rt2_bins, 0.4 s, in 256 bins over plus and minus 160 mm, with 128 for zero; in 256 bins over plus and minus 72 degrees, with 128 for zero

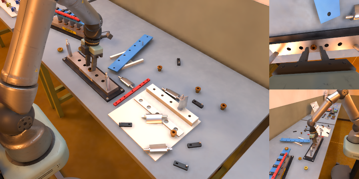R 434 212 57, -21 1 -98, -2 -100 0, 37. Camera 24 -569 782, 46 52 -72, 75 -66 -1

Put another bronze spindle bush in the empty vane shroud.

0 173 95 146 126 123 118 163
